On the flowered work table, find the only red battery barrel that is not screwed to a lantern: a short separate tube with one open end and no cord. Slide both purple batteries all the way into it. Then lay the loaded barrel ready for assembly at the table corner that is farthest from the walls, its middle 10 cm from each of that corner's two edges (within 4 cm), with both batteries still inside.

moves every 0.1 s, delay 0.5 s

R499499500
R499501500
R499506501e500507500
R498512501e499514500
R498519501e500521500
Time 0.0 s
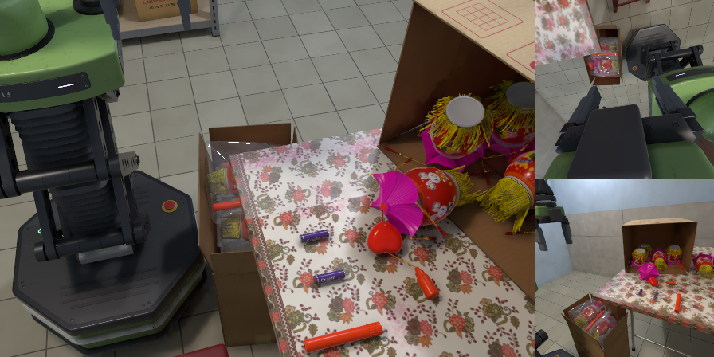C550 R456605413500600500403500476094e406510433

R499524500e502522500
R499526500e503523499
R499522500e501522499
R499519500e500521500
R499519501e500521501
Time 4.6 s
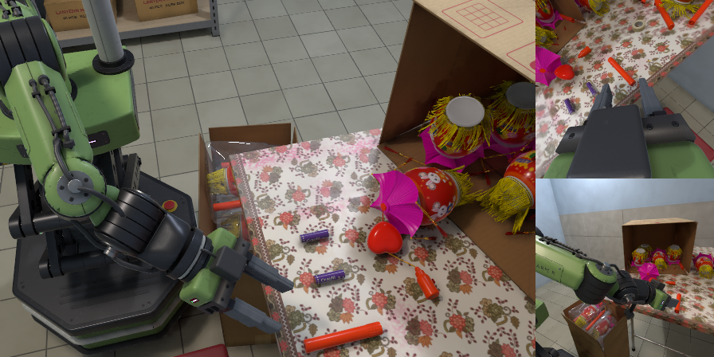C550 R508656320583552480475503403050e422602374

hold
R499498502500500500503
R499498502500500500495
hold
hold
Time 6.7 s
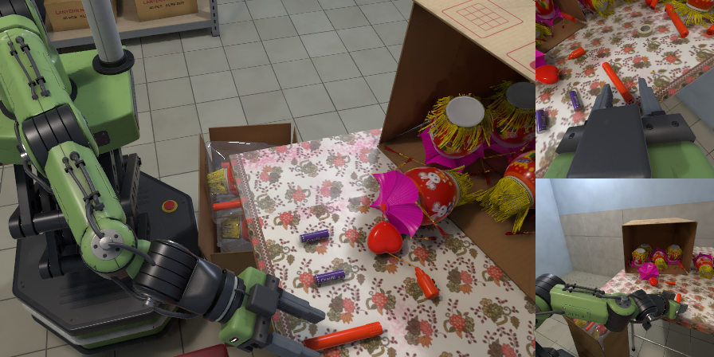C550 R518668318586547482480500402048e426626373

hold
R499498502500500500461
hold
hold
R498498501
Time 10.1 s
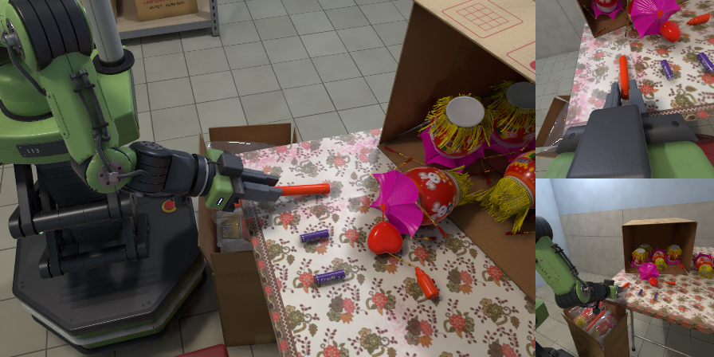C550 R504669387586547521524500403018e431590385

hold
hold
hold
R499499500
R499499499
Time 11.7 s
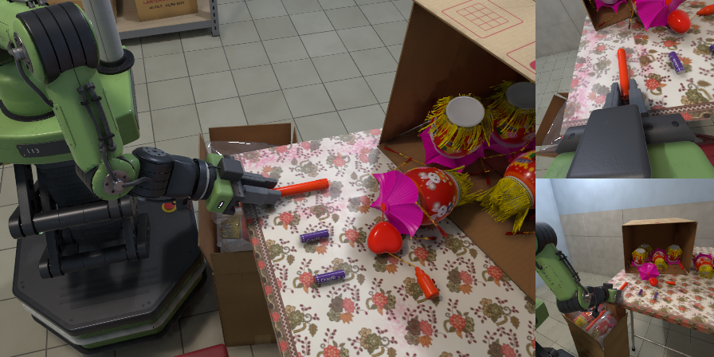C550 R504672388586547522524500403019e432591385

R502487497498500508500
R508485492497500512500
R514488486496500516500
R519492480496500518500
R522496477495500519500
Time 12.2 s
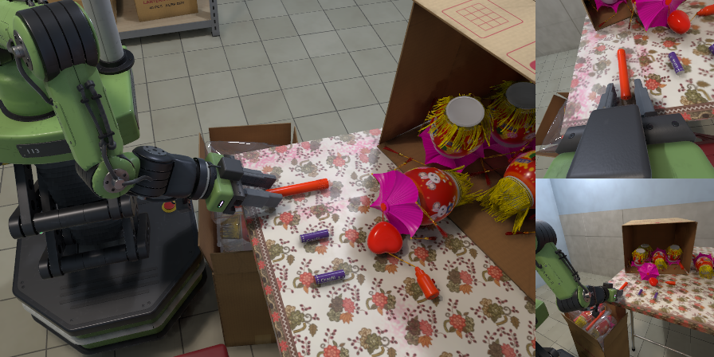C550 R504671388585549521524500403034e432589386

R523497475495501520500
R523497476495501519500
R522497478495500518500
R519496480495500516500
R515496483496501513500
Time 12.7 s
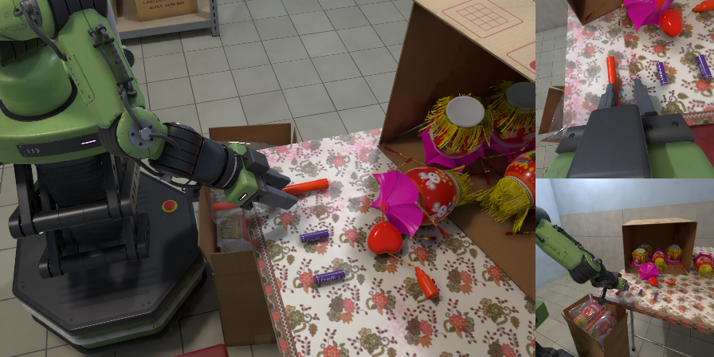C550 R512667380568571518525501403034e436582396

R509496488497501508500
hold
R500497499499500501500
hold
hold
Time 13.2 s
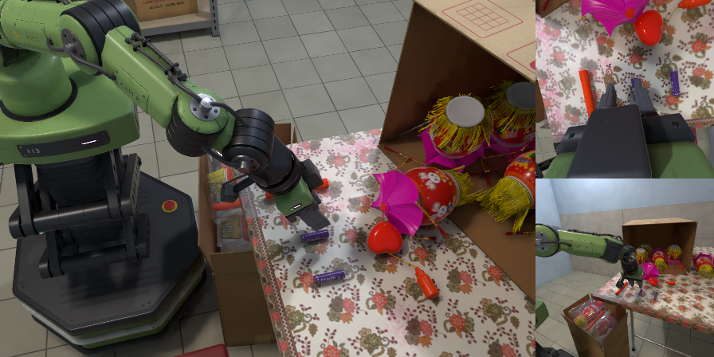C550 R523666369543590511524501403034e444600393

R499499501
R499501501500500499500
R500507500
R501512500500500499500
R502516500
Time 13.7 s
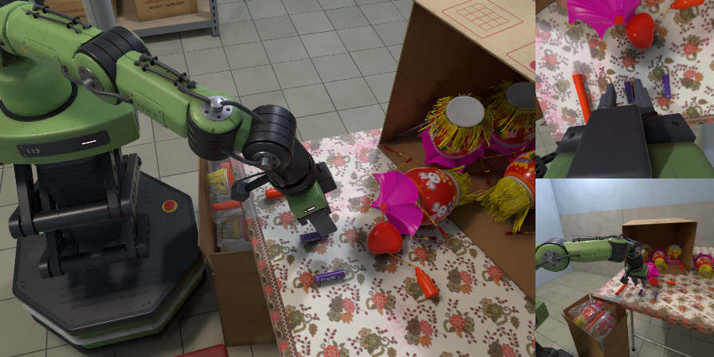C550 R524665367539591510524500403034e445606393

R502515500500500498500
R501511501
R499505501
R499501501
hold
hold
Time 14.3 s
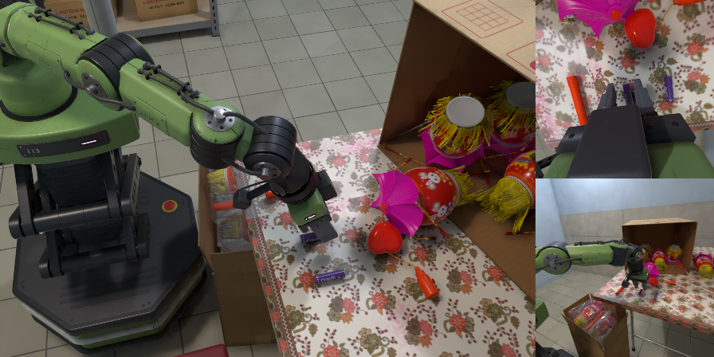C550 R525671367540591510524500403034e446611392

R498499501500500500466
hold
hold
hold
hold
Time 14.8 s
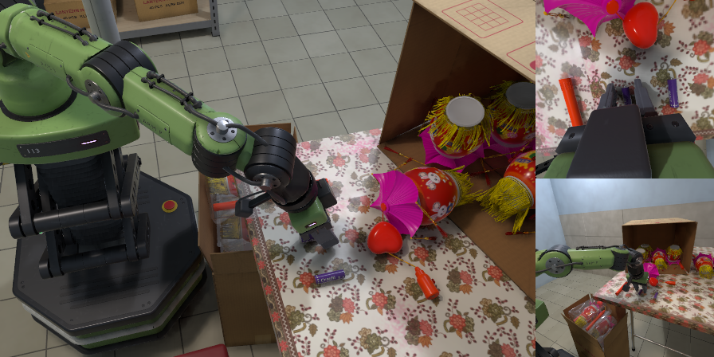C550 R525674367541590510524500403034e446611392

hold
hold
hold
hold
hold
hold
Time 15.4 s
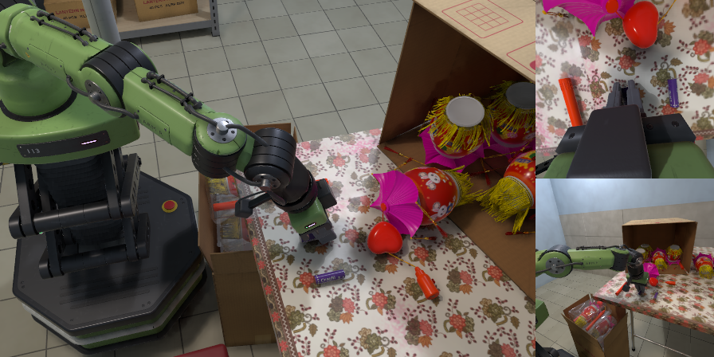C550 R525674367541590510524500403013e446611392

R498497501
hold
R498498501
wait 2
R500494504
R503488508500499499500
R509484518501499496500
R515484529502500493500
R522486539503500489500
R527488546503499487500
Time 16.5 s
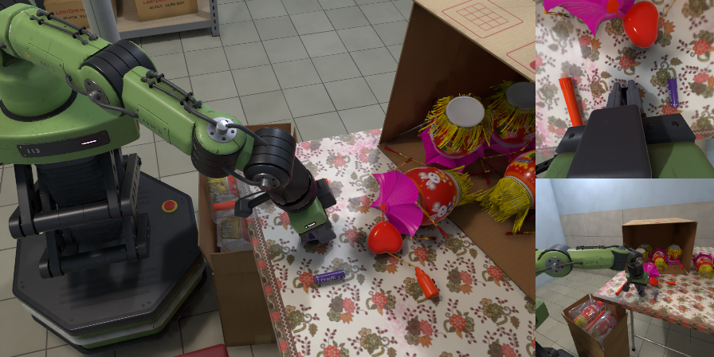C550 R525674367541591510524500403013e446611392

R524492546503499487500
R519495542503500488500
R512499532502500490500
R506501522501500494500
R501501512501500497500
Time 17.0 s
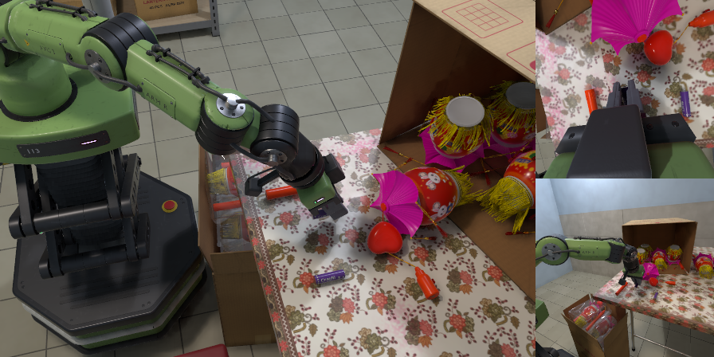C550 R533667380552585513524500403013e449599400

hold
hold
hold
R497504501
R494510501
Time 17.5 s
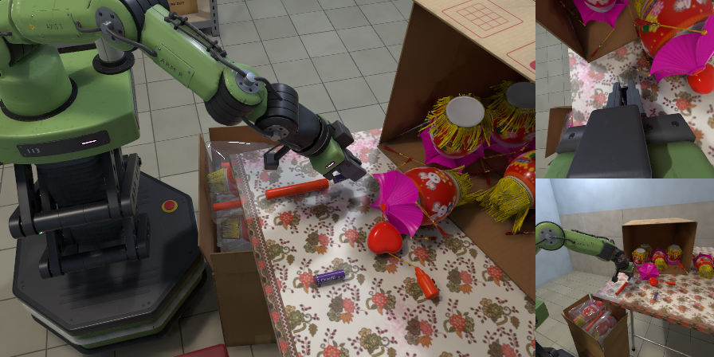C550 R541667397565575517525500403013e451593408

R491508500
R491502499
R493497499
R496496500
R497496500
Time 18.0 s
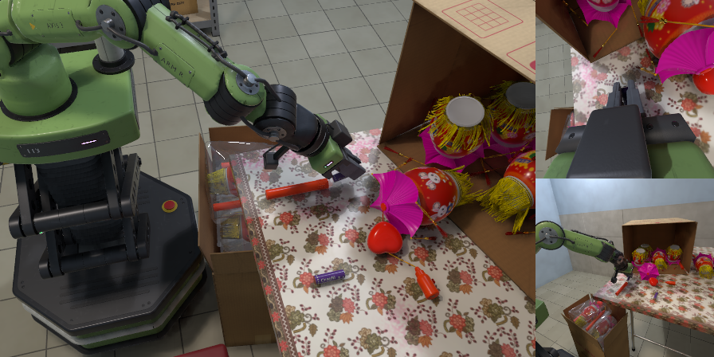C550 R540669397565574517525500403013e451594408

R498497501499500501500
R498500501498500507500
R499503501497500514500
R499506501496500517500
R499505501495500516500
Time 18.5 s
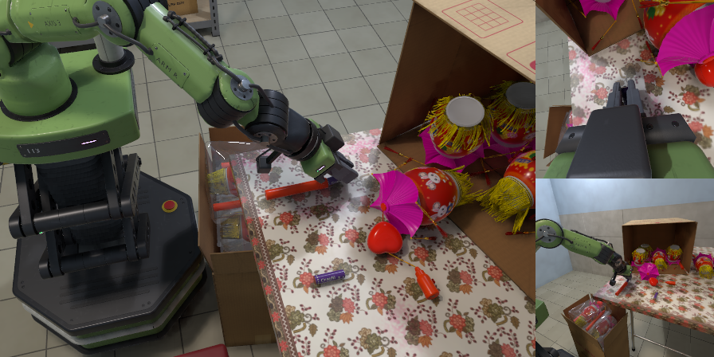C550 R538670397565574517525500403013e450592407

R498504500496500512500
R497503500498500507500
R495501500
R494499500500500501500
R495498500
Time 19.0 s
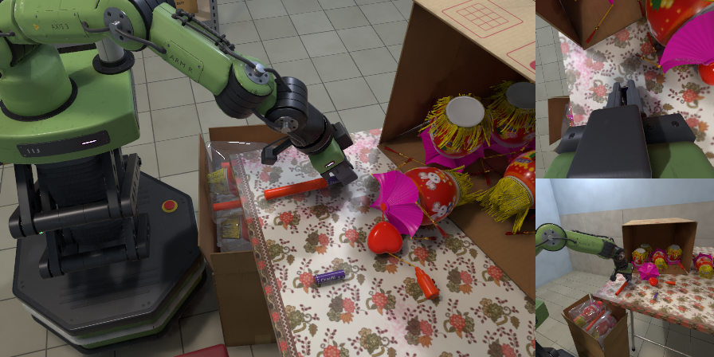C550 R537672397547587512525500403013e453597410

hold
hold
hold
R497499500
R496498500
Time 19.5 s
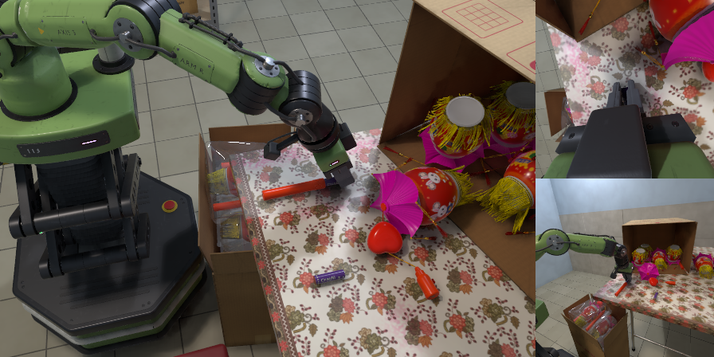C550 R536673396541591511525500403013e454599410

R494498500
R493499500
R492498499
R491498499
R490499499
R491499499
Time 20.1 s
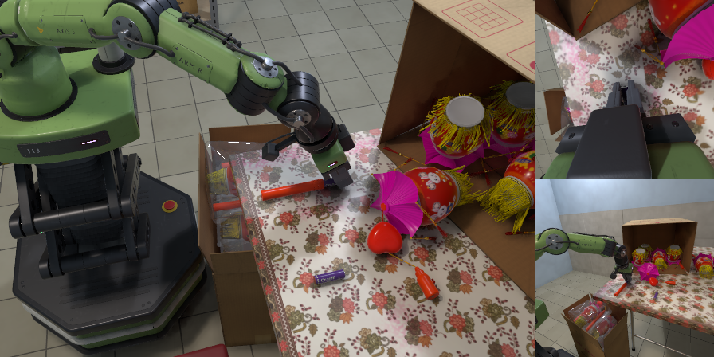C550 R535673396541590511525500403013e454598410

R493498499
R495498499
hold
hold
hold
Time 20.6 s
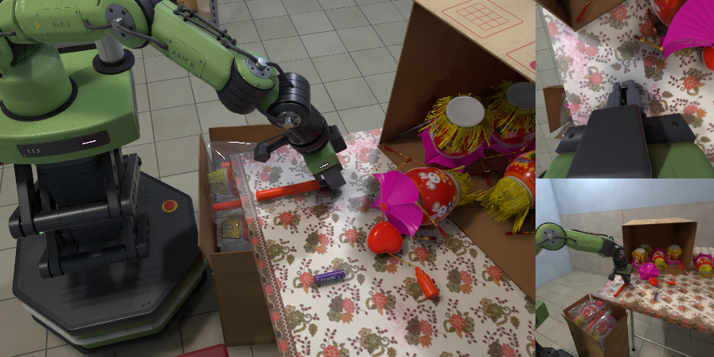C550 R531673395541590511525500403013e452594411

R499499501500500500521
hold
hold
hold
hold
hold
